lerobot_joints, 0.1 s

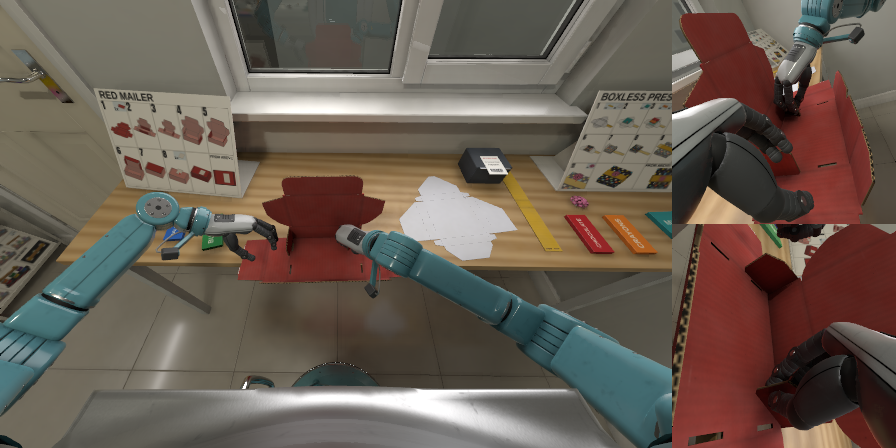R joints 34 27 -58 111 9 -57 9, 476 -43 768, 37 -9 -93, 58 80 15, 0, tips 15 43 121, 24 54 124, 5 55 124. L joints 29 45 -27 96 98 -68 -45, 432 187 812, -20 -36 -91, -43 87 -25, 46, tips 15 -18 124, 21 -78 125, 4 -78 126. Torso joints 264. Base. Head 0 54. Camera 157 0 1308, 58 0 -81, 0 -100 0
{"right_j1.pos": 34.3, "right_j2.pos": 26.8, "right_j3.pos": -58.4, "right_j4.pos": 110.8, "right_j5.pos": 8.9, "right_j6.pos": -57.2, "right_j7.pos": 8.5, "right_grip.pos": 0, "right_thumb_x.pos": 14.7, "right_thumb_y.pos": 42.8, "right_thumb_z.pos": 121.4, "right_index_x.pos": 24.3, "right_index_y.pos": 53.9, "right_index_z.pos": 124.4, "right_middle_x.pos": 4.6, "right_middle_y.pos": 55.3, "right_middle_z.pos": 123.8, "left_j1.pos": 28.6, "left_j2.pos": 45.1, "left_j3.pos": -27.3, "left_j4.pos": 96.1, "left_j5.pos": 98.2, "left_j6.pos": -67.8, "left_j7.pos": -45.1, "left_grip.pos": 47, "left_thumb_x.pos": 15.0, "left_thumb_y.pos": -17.6, "left_thumb_z.pos": 124.2, "left_index_x.pos": 21.3, "left_index_y.pos": -78.0, "left_index_z.pos": 125.2, "left_middle_x.pos": 4.0, "left_middle_y.pos": -78.2, "left_middle_z.pos": 125.6, "t1.pos": 263.6, "forward.pos": 0.0, "left.pos": 0.0, "turn_left.pos": 0.0, "pan.pos": -0.1, "tilt.pos": 54.3}

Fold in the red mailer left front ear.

{"right_j1.pos": 34.0, "right_j2.pos": 26.7, "right_j3.pos": -58.9, "right_j4.pos": 109.6, "right_j5.pos": 9.1, "right_j6.pos": -56.7, "right_j7.pos": 8.3, "right_grip.pos": 0, "right_thumb_x.pos": 18.8, "right_thumb_y.pos": 62.7, "right_thumb_z.pos": 112.3, "right_index_x.pos": 20.3, "right_index_y.pos": 39.0, "right_index_z.pos": 117.4, "right_middle_x.pos": 4.8, "right_middle_y.pos": 48.5, "right_middle_z.pos": 120.7, "left_j1.pos": 27.0, "left_j2.pos": 47.1, "left_j3.pos": -28.8, "left_j4.pos": 105.1, "left_j5.pos": 94.0, "left_j6.pos": -63.6, "left_j7.pos": -32.7, "left_grip.pos": 58, "left_thumb_x.pos": 15.0, "left_thumb_y.pos": -12.6, "left_thumb_z.pos": 124.2, "left_index_x.pos": 21.3, "left_index_y.pos": -81.0, "left_index_z.pos": 125.2, "left_middle_x.pos": 4.0, "left_middle_y.pos": -81.2, "left_middle_z.pos": 124.6, "t1.pos": 262.8, "forward.pos": 0.0, "left.pos": 0.2, "turn_left.pos": 0.0, "pan.pos": -0.1, "tilt.pos": 54.3}
